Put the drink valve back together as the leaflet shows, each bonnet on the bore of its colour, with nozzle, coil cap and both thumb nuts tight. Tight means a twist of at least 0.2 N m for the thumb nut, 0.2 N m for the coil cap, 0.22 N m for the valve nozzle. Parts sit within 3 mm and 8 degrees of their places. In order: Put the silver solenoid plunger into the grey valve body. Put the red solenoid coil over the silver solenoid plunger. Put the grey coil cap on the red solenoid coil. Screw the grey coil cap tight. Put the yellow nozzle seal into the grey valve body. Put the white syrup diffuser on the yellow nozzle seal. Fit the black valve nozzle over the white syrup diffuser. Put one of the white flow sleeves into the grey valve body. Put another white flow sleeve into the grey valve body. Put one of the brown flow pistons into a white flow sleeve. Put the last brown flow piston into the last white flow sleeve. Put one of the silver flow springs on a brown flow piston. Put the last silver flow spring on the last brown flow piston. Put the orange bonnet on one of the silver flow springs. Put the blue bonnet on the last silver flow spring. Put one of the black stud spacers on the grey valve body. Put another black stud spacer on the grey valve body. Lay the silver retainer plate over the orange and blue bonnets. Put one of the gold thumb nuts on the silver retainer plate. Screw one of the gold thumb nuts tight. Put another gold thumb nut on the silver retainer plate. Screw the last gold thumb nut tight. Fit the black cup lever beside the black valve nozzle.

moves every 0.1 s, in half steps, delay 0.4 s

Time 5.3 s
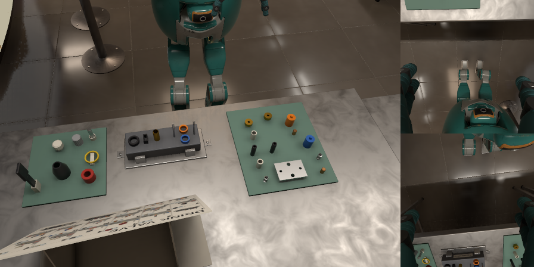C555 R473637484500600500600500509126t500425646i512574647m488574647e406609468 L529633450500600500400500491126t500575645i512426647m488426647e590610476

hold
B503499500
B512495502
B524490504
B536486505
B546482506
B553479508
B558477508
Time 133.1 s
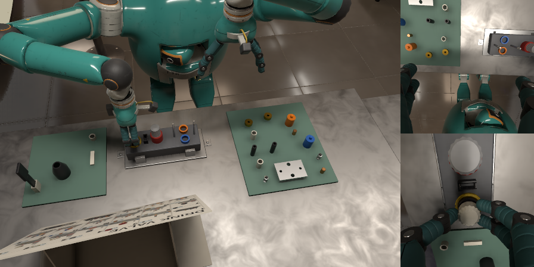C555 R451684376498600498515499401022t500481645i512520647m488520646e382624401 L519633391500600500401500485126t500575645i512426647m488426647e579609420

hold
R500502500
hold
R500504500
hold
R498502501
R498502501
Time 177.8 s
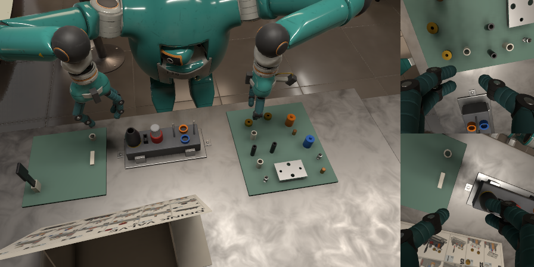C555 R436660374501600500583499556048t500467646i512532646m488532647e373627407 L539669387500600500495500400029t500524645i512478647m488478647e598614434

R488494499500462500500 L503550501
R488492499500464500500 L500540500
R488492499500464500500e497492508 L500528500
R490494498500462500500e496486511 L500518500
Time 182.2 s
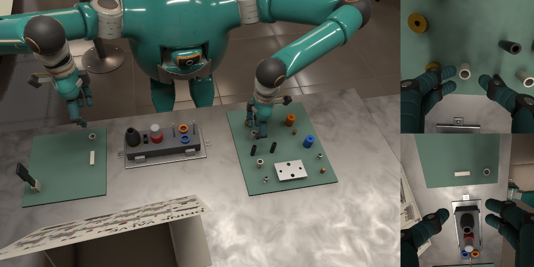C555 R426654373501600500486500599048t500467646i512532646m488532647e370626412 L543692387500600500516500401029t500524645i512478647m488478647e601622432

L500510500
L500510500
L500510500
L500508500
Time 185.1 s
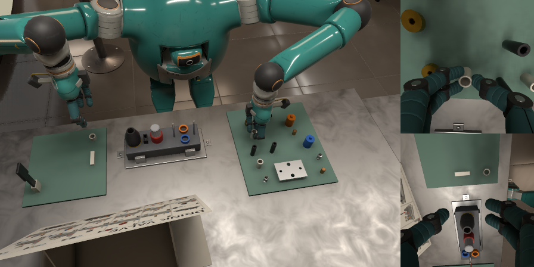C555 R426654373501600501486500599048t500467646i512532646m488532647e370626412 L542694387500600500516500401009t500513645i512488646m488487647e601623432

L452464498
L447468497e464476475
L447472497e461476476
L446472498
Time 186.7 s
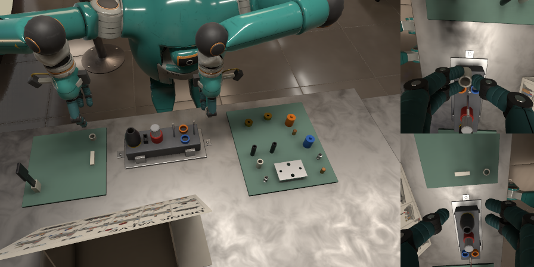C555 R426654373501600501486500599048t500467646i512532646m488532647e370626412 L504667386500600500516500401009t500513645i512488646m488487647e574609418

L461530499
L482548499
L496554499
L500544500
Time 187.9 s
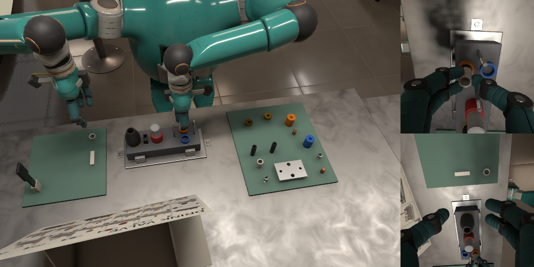C555 R426654373501600500486500599048t500467646i512532646m488532647e370626412 L487681385499600500515500401009t500513645i512488646m488487647e558614410

L502502501
L502502501501500502500
L502504499503500505500
hold
L502504501
L500504500
L500506500
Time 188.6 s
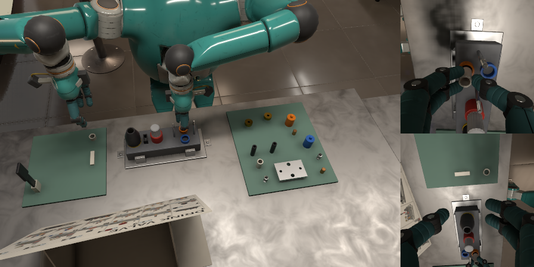C555 R426654373501600500486500599048t500467646i512532646m488532647e370626412 L488681385498600501515501401009t500513645i512488646m488487647e559614410

L500506500
L500506500
L500504500
L500504500
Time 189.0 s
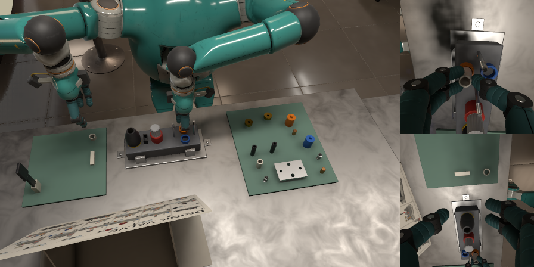C555 R426654373501600500486500599048t500467646i512532646m488532647e370626412 L488682385497600501515502401009t500513645i512488646m488487647e560615410

L500506500
hold
L500504500
L500504500
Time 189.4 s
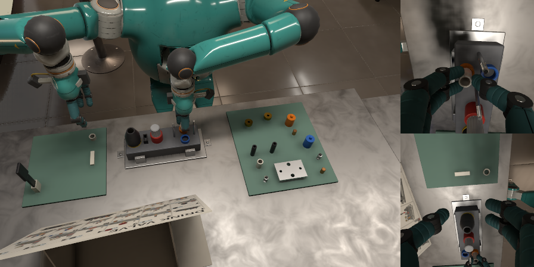C555 R426654373501600501486500599048t500467646i512532646m488532647e370626412 L488683385497600501515501401009t500513645i512488646m488487647e560616409

L500506500i500503499
L500506500
L500504500
L500504500
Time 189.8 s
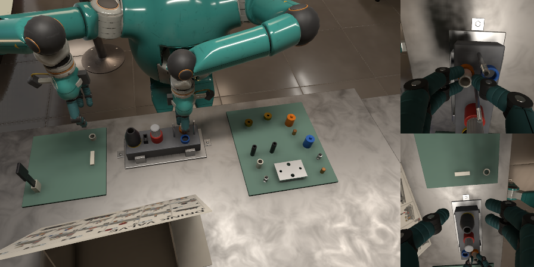C555 R426654373501600501486500599048t500467646i512532646m488532647e370626412 L488684385497600501515501401009t500513645i512488646m488487647e560616409

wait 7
L500504500t500494498i500504499m500506498
Lt500491496i500506498m500508497
L500506500i500507498
hold
hold
L500506500
hold
hold
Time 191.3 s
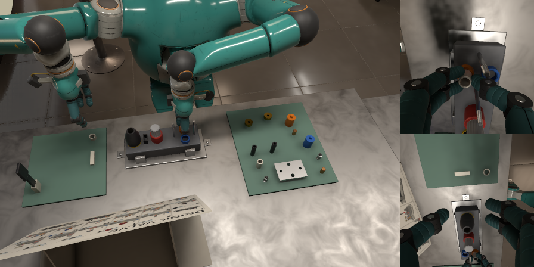C555 R426654373501600500486500599048t500467646i512532646m488532647e370626412 L488685385497600501515501401008t500513645i512488646m488488646e559617409

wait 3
L500504500t500496499i500503499m500504499
L500502500t500500501i500501500m500501500
Lt500501500i500498500m500498500
L500502500t500502499i500497500m500497500
L500496500t500503499i500496500m500496500
L500490500t500506500i500493500m500494500
L500476500
L500464500
L500452500
L504446499
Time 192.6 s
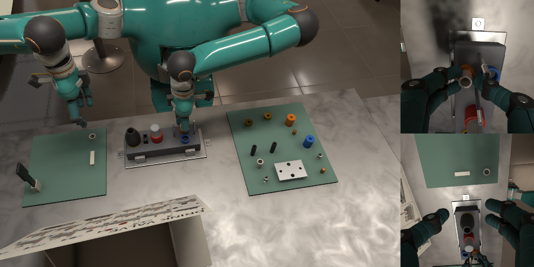C555 R426654373501600501486500599048t500467646i512532646m488532647e370626412 L488684385497600501515502401017t500517645i512484646m488483646e559616409

L517448493499506502500e512476514
L531460486500514500500
L546480480500524500500
L555496477500530500500
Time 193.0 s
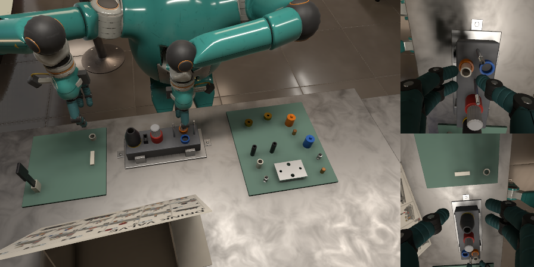C555 R426654373501600500486500599048t500467646i512532646m488532647e370626412 L488674385497600501515501401023t500520645i512480646m488480646e560612411

L557500475500532500500
L555502477498532499500
L557508475498534499500
L557512475499534498500
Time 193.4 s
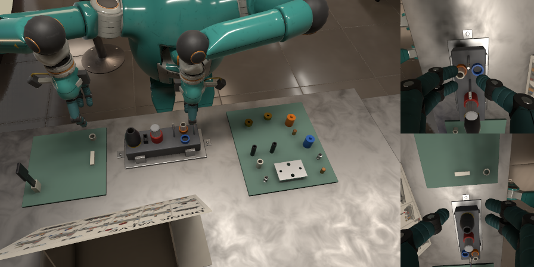C555 R426654373501600500486500599048t500467646i512532646m488532647e369626412 L496669382497600501502501400024t500521645i512480646m488480646e564611413

L556514475501532498500
L555514477500532500500
L555516477498532499500
L555516477498532499500
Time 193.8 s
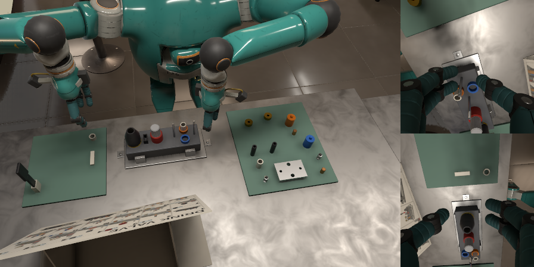C555 R426654373501600500486500599048t500467646i512532646m488532647e369626412 L508670377497600501477501403024t500521645i512480646m488480646e573615414

L555516477499532498500
L555518477499532498500
L555518477500534500500
L555516477500534500500e522510511
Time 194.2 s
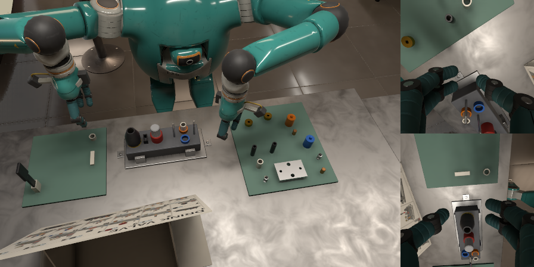C555 R426654373501600500486500599048t500467646i512532646m488532647e369626412 L520673372498600501454500411024t500521645i512480646m488480646e580619416

L555516477499532498500
L553518476499530498500
L543532482498524499500
L532542484498518499500
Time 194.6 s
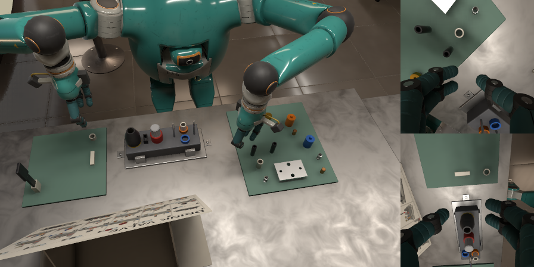C555 R426654373501600500486500599048t500467646i512532646m488532647e369626412 L534677366499600501431500427024t500521645i512480646m488480646e587624418

L517544493
L505538497
L499526502500500500500
L498516501
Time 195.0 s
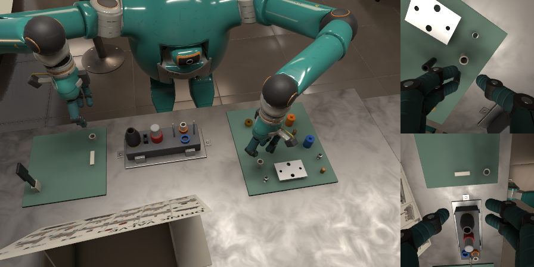C555 R426654373501600501486500599048t500467646i512532646m488532647e369626412 L543683362500600500420500440024t500521645i512480646m488480646e590626420

L500508500
hold
L500500500
hold
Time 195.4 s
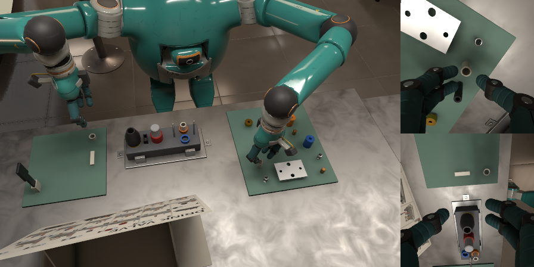C555 R426654373501600501486500599048t500467646i512532646m488532647e369626412 L544690361500600501418500442024t500521645i512480646m488480646e591630419

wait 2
L500504500
L500508500
L500510500
L498510501
L498512501
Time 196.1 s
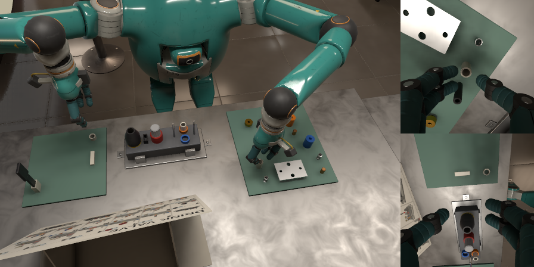C555 R426654373501600500486500599048t500467646i512532646m488532647e369626412 L544691361500600500418500442024t500521645i512480646m488480646e591631419

L500512500
L500510500
L499510502
L499512502
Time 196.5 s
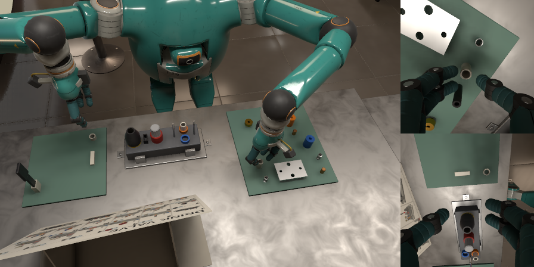C555 R426654373501600500486500599048t500467646i512532646m488532647e369626412 L544693362500600500418500442024t500521645i512480646m488480646e591631419

L500512500
L500510500
L500510500
L500508500
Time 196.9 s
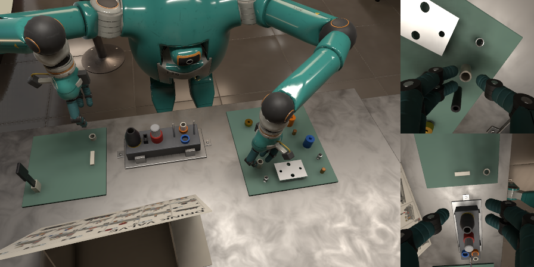C555 R426654373501600500486500599048t500467646i512532646m488532647e369626412 L544695362500600500418500442024t500521645i512480646m488480646e591633419

hold
L500502500
hold
hold
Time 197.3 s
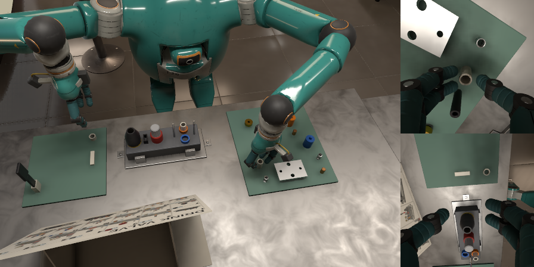C555 R426654373501600500486500599048t500467646i512532646m488532647e369626412 L544697362500600501418500442024t500521645i512480646m488480646e591633419

hold
Lt500496500i500505500m500505500
hold
Lt500496500i500505500
Lt500496500i500505500m500505500
Lt500496500i500505500m500505500
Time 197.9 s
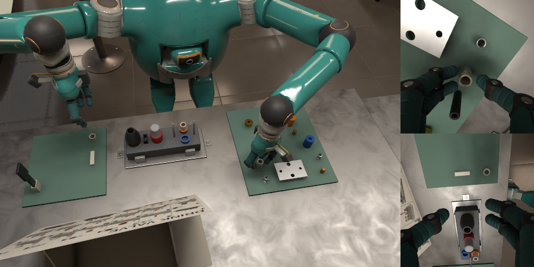C555 R426654373501600500486500599048t500467646i512532646m488532647e369626412 L544698362500600500418500442023t500520645i512480646m488480646e591634419

Lt500496500i500505500m500505500
Lt500501500i500500499m500505500
Lt500499500i500502500m500501500
Lt500496499i500504499m500502499
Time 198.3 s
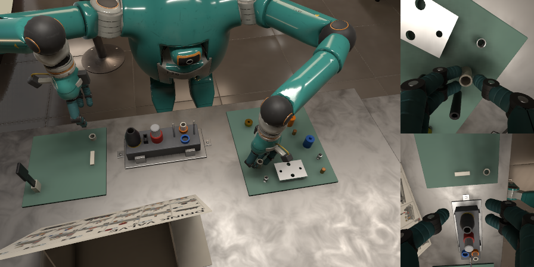C555 R426654373501600500486500599048t500467646i512532646m488532647e369626412 L544698362500600500418500442012t500515645i512486647m488486647e591634419

Lt500493498i500505499
Lt500495498
Lm500502499
Lm500503499
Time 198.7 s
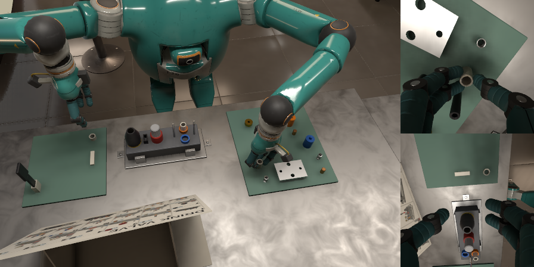C555 R426654373501600500486500599048t500467646i512532646m488532647e369626412 L544698362500600500418500442011t500516646i512487647m488489647e591634419

hold
Li500505498
L500496500t500495498
L498492499
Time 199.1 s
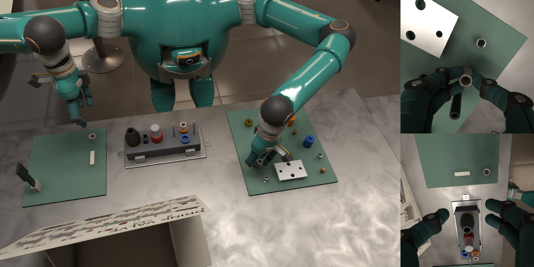C555 R426654373501600500486500599048t500467646i512532646m488532647e369626412 L544698362500600500418500442009t500514645i512487647m488489647e591634419

L498482499
L500472500
L498458499
L493448502
L484448504500492500500e489472501
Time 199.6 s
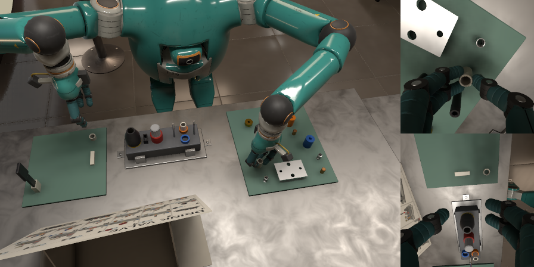C555 R426654373501600501486500599048t500467646i512532646m488532647e369626412 L543696362500600501418500442009t500514645i512487647m488489647e591633419

L475460507500478500500e486474498
L466470509500468500500m500504498e483478495
L462476509500464500500t500494498i500506498
L461480511500462500500
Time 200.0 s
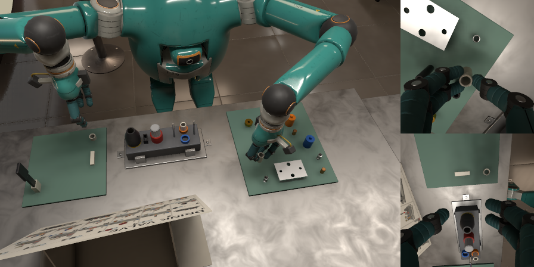C555 R426654373501600500486500599048t500467646i512532646m488532647e369626412 L542687362500600500419500442009t500514645i512487647m488489647e591630419

L461480511500464500500
L462478509500464500500
L461480511500464500500
L461480511500464500500
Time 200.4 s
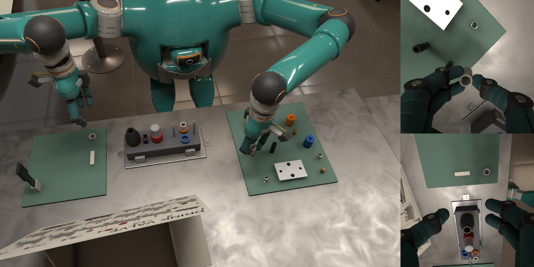C555 R426654373501600501486500599048t500467646i512532646m488532647e369626412 L534680364500600500438500422008t500514645i512488647m488490646e586624418

L460480509500464500500
L460480509500464500500
L462480509502464501500
L462480509502464501500
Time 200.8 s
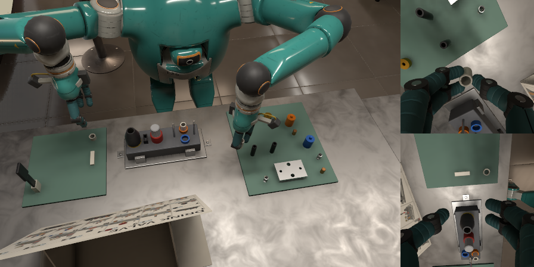C555 R426654373501600501486500599048t500467646i512532646m488532647e369626412 L527676366500600500458500409008t500514645i512488647m488490646e583622417

L462478509500464500500
L459480511500464500500
L459482511500464500500e469476499
L455486512500472500500m500502499
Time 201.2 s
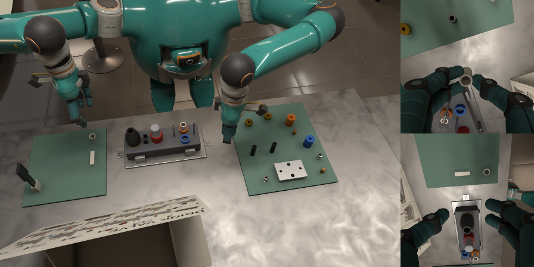C555 R426654373501600501486500599048t500467646i512532646m488532647e369626412 L518672368500600500484500401008t500514645i512488647m488490646e577618415

L446490513500486500500
L441494516
L440498518
L440502518
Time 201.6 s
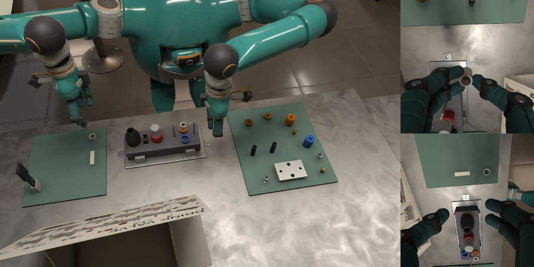C555 R426654373501600501486499599048t500467646i512532646m488532647e370626411 L508667371500600500513500401008t500514645i512488647m488490646e569613414

L443512516
L457528512
L477546506
L494554500
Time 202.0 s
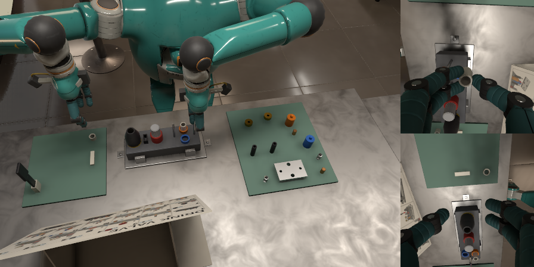C555 R426654373501600500486500599048t500467646i512532646m488532647e370626411 L495667375500600500515500401008t500514645i512488647m488489646e560612411

L500548500
L502536501
L501522498
L501510498
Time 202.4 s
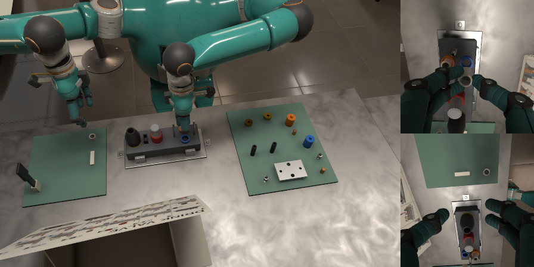C555 R426654373501600501486500599048t500467646i512532646m488532647e370626411 L489675376500600500515500401008t500514645i512487647m488489646e556615409

L500504500
hold
hold
hold
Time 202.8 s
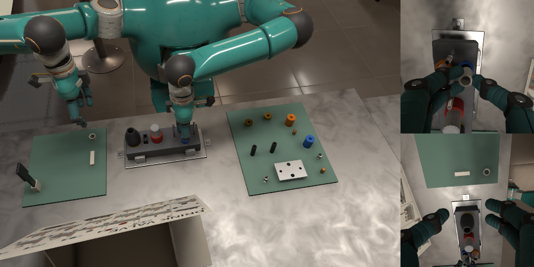C555 R426654373501600500486500599048t500467646i512532646m488532647e370626411 L489681376500600500515500401008t500514645i512487647m488489646e556617408

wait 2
L500502500501500498500
L500502500503500497500
L500504500503500497500
L500504500503500497500
L499504502
L498504501
